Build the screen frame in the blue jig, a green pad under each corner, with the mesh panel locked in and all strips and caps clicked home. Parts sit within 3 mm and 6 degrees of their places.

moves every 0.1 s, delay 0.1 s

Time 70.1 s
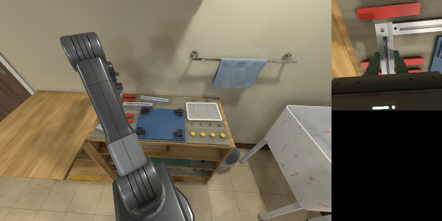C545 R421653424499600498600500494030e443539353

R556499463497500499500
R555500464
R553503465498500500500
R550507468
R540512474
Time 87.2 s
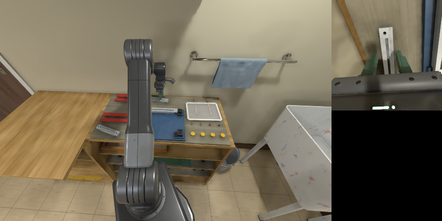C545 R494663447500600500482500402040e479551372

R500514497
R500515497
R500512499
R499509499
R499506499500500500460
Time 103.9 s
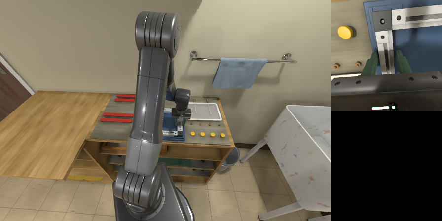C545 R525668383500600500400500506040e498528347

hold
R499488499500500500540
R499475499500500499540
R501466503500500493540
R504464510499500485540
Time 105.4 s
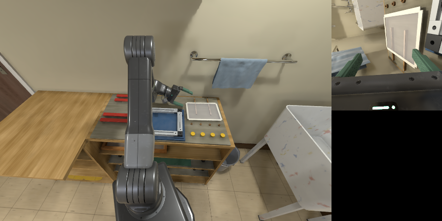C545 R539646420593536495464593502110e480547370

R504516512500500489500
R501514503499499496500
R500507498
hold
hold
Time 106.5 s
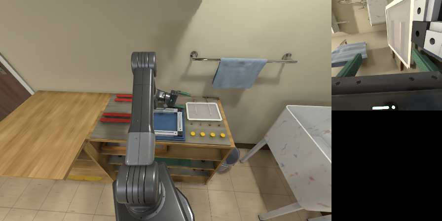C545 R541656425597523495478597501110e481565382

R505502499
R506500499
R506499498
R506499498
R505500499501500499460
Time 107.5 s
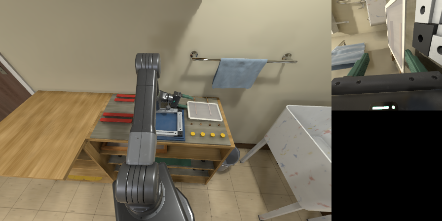C545 R545658424597522495478597501070e484567382

R499498499500500500460
R499499499500500500460
hold
R499499499500500500460
R499499499500500500468
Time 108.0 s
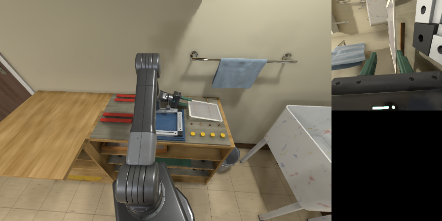C545 R545658424597523495477597501032e484567382

hold
hold
hold
R499487499
R496475498
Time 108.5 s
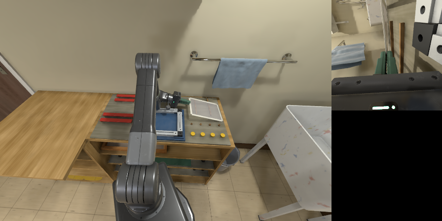C545 R545658425597523495477597501002e484567382

R485466494
R472464490500500499500
R457474486500501498500
R447488484
R443496482
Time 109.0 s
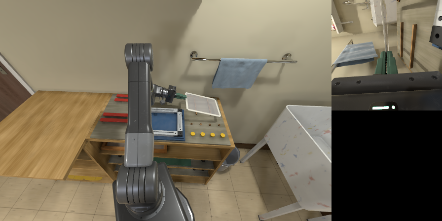C545 R534643421597522495478598501002e476554375

R443499480500501499500
R443502479
R443503479500501499500
R443501480
R443499481
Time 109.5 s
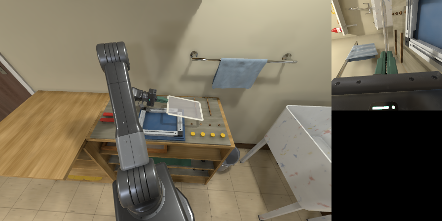C545 R503643411598520494480598501002e453553370

R445500481500501500500
R448501482
R455502485500501500500
R463502489
R476505493
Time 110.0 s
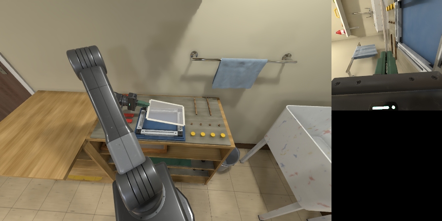C545 R475643402598520494480598502002e434554361

R487507496
R495505498
hold
hold
R501499499
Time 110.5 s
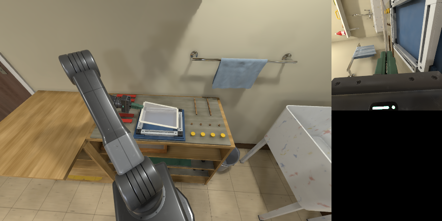C545 R467645400598520493480598502002e429557360

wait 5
R502500500
hold
hold
hold
R502504498498500501500
R503510498497500502500
R503511498497500502500
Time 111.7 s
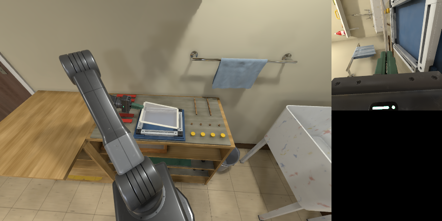C545 R468646400598521493479598501002e429557360

R501510498498500501500
R500508498
R500507500
R501504504
R502502506
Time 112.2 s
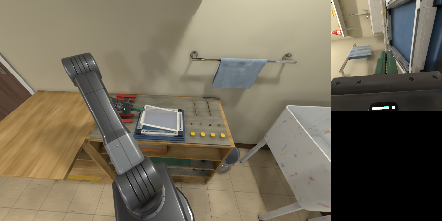C545 R468652399597522492478598498002e428560362

R502501503502500500500
R501500499504500500500
R502500496503499500500
R503500495502499500500
hold
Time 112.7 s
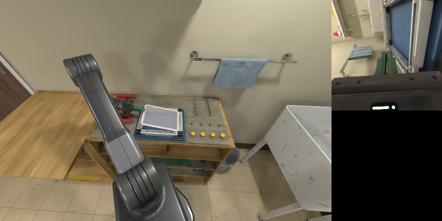C545 R469652400597522493478598501002e428561363

hold
hold
R502500499500500500520
hold
hold
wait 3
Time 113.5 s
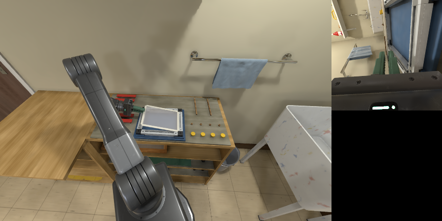C545 R469653399597522493478598502018e428561362

R501500500500500503500
R501502500500500508500
R502504499501500513500
R502507499501500518500
R502508500502500522500
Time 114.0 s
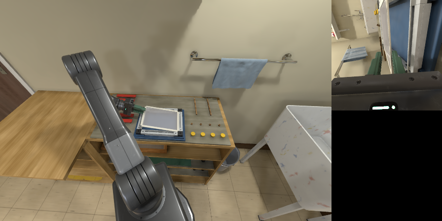C545 R469654399594532493468595502022e430557361

R502509499502500525500
R501509499501500525500
R501508499501500523500
R500507500501500519500
R500505500501500515500
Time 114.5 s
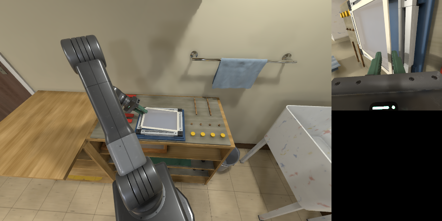C545 R470659400572569495431573504022e441543355

R500504499501501511500
R500502499501500507500
R499500499
R498500499500500501500
R497500499
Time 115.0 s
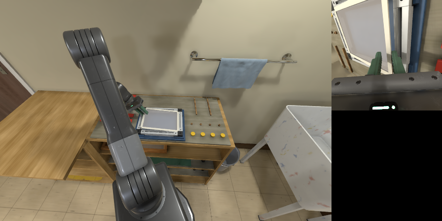C545 R470661400559581496420559505022e446538353

R496500499
R495498499
R493497500
R493497501
R497498500
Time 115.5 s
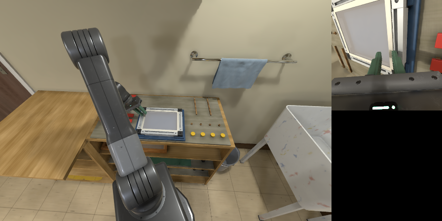C545 R467661400559581495419559505022e445538352

R500499499
hold
hold
R499490501500500500516
R496481504500499501500
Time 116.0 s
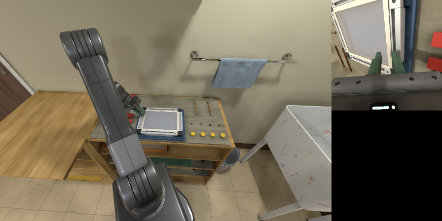C545 R466660400559581495419559505022e444538352

R489480517500493503500
R481484531500486505500
R474491542500476508500
R470495547499468510500
R471498545497465511500
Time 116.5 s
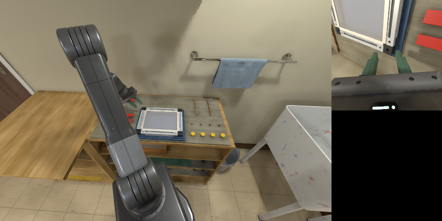C545 R456652415550586510416551482038e445536350

R473500541495464512500
R475501539494463511500
R476501537493463510500
R475501536491463509500
R473501536490463508500
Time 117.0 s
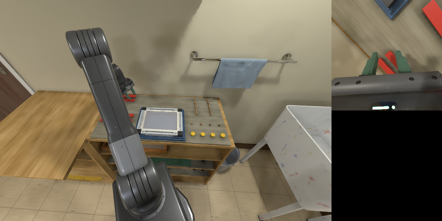C545 R442653437520595523440530426038e447538354

R473503539490464506500
R475507540490467505500
R480514533492475503500
R486519523495483502500
R492518511498491501500
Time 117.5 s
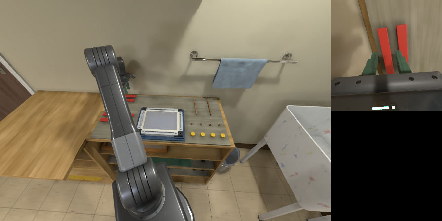C545 R429658457501599510489511401038e445556368

R496513504
R498506500
R500502499500500500500
hold
hold
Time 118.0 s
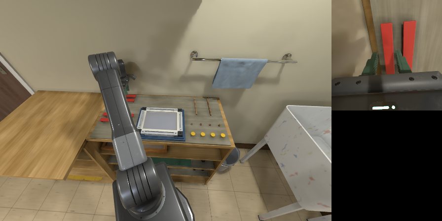C545 R427663459500600509494509401038e444563372

R500499499
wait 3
R500507499
R499514499
R499516499
R500513498
R501510498
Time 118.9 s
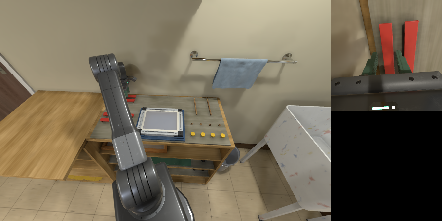C545 R427668459500600509494509401038e443565374

R501507499500500500462
R501503500
hold
hold
R500499499
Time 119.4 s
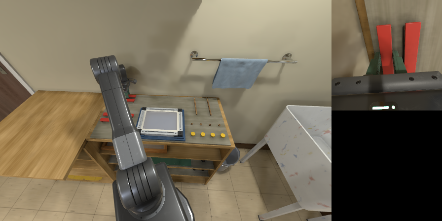C545 R427671459500600509494509401026e443567374

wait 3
R500487499
R501473497501502500500
R505463490501508500500
R511461481500514500500
R519466466499522500500
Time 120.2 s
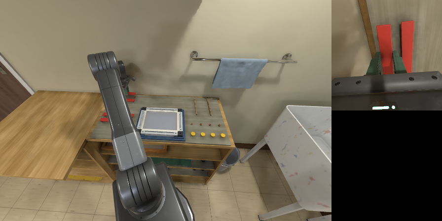C545 R428662457501600510489510401025e444560371

R525475453499529500500
R528486446499534500500
R529495444499538500500
R529500444499540500500
R528500445499540500500
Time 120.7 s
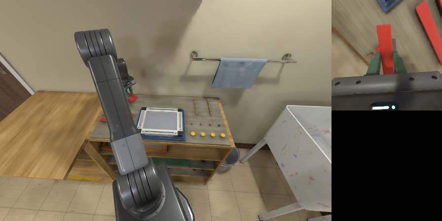C545 R441651433505600508438509422025e451538355

R529500443500540500500
R531501441500539500500
R532503444499535500500
R529506449499530500500
R522511459500521500500
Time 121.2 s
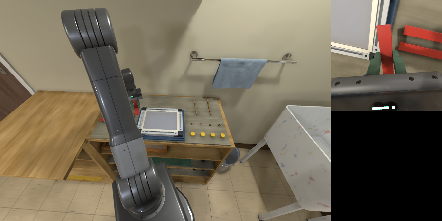C545 R457652403508600502402508483025e459524341

R514514469500513500500
R507514483499507500500
R502512493
R500508499
hold
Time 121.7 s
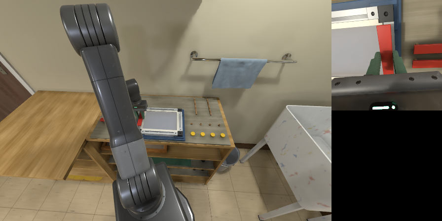C545 R463659389508600500401508506025e461523339

hold
hold
R499504499501500500500
R497508499
R498508500
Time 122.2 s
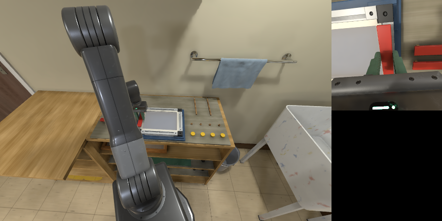C545 R463661389508600500401508506025e460524340

R499505500
R500504499
R500504499
R500504499
R500503499
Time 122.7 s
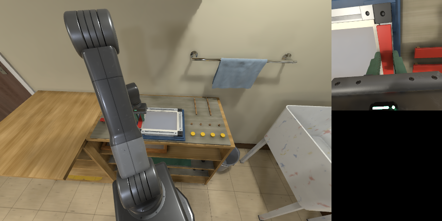C545 R463664389508600500401508506025e459526343

R500503499
hold
hold
R500501499
R500500499500500500515
R500500499500500500510
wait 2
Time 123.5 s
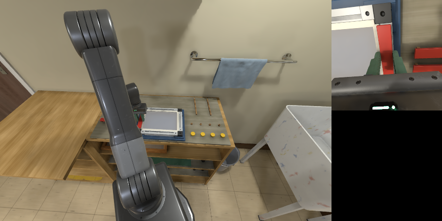C545 R463664389509600500401509506025e459526343

hold
hold
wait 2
R500489499
R496479500500502500500
R483478502500510501500
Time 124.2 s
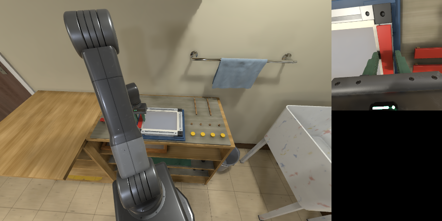C545 R463663389509600500401509506035e459525342

R469483503500519501500
R460489504501529501500
R457494504501537502500
R458498504501540502500
R460500504501540502500
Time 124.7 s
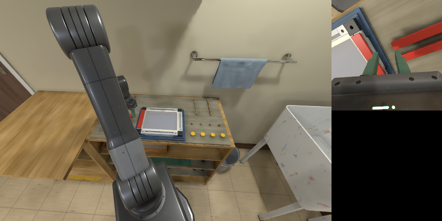C545 R446655391506600498412506546035e454524337

R460500504502540502500
R460501504502540502500
R459502504502540502500
R458504504502539502500
R459509503502533501500
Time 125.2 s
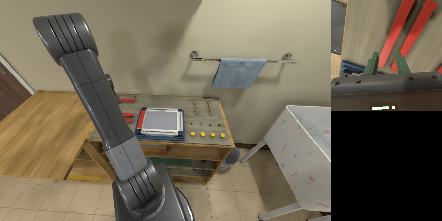C545 R423656394502600498467503594035e444528338

R464512503502525501500
R478514502501515501500
R492513501
R499507500501501500500
R500502499
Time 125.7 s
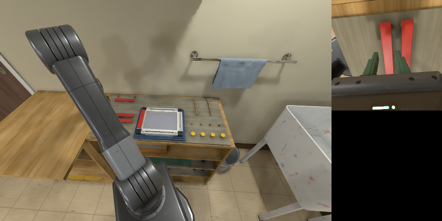C545 R408662395501600500506500600035e435534340

hold
R501499500
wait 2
R501507500
R501515500499500501500
R501517500
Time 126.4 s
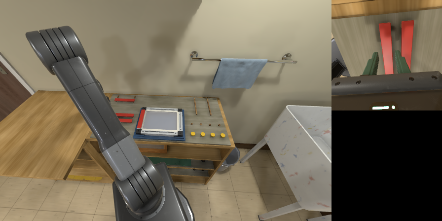C545 R408664396501600500506500600035e434535341

R501513499
R502509499
R502507499501500500465
hold
hold
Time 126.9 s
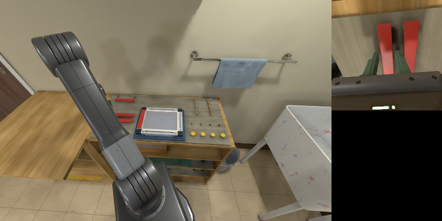C545 R408671396500600500506500600035e432539344

R500499500
hold
hold
hold
hold
R501488499
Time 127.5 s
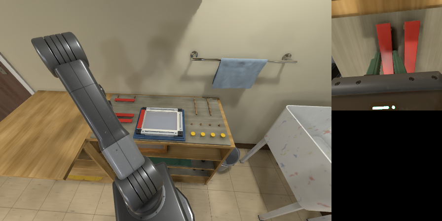C545 R408671396500600500506500600025e432539344

R502475499
R508464497
R518459495
R535464488
R550474481
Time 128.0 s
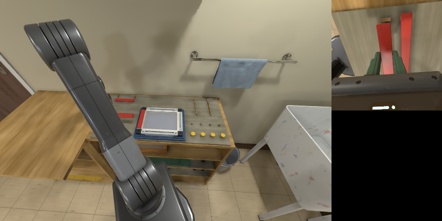C545 R413655394500600500506500600025e439530338

R558486477
R560496474
R561501475
R562501476
R561501476
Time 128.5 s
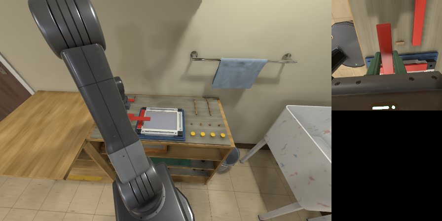C545 R445651382500600500506500600025e456519328

R560502475
R558504477
R555507480
R544511484
R532514487
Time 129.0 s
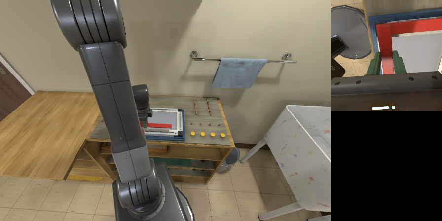C545 R475653370499600500506500600025e470514324

R518515493
R507513498
R501508500500500499500
R500502500
hold
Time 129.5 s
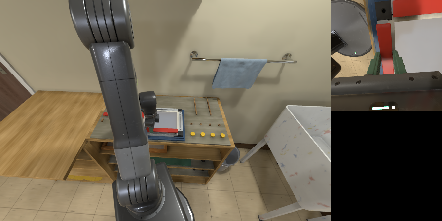C545 R482660368501600500506500600025e473517330

hold
R498504501
R497508502
R498508502
R499505500
R500504499
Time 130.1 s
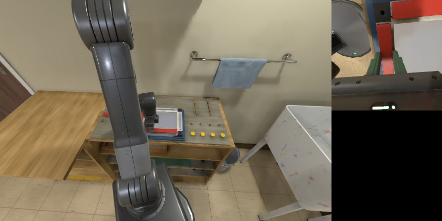C545 R481662369501600500506500600025e472518334

R501505499
R501506499
hold
R500502499
hold
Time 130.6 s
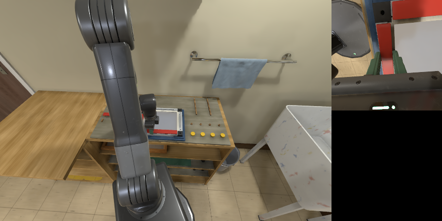C545 R481664369500600500506500600025e472519336

hold
hold
R500501500
R500500500500500500515
R500500499500500500510
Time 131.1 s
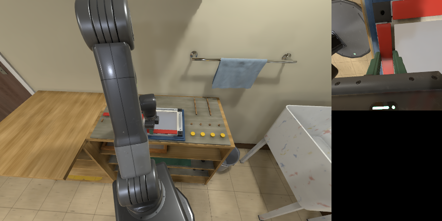C545 R481664369500600500506500600025e472519336

hold
hold
hold
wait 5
R499499500
hold
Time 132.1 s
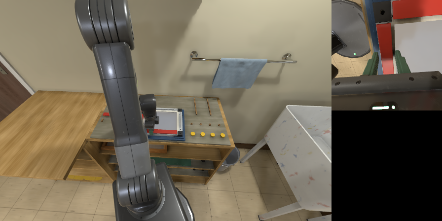C545 R481664368500600500506500600035e472519336

hold
R500500499
hold
R500498499
R499489499
R497480500
R485477506
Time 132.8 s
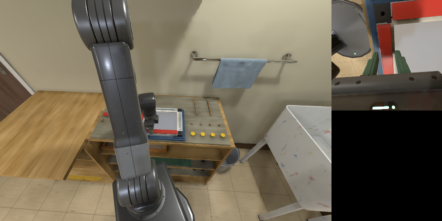C545 R481661368500600500506500600035e472518333

R471479514
R457486522
R447493528
R444499532
R444501533
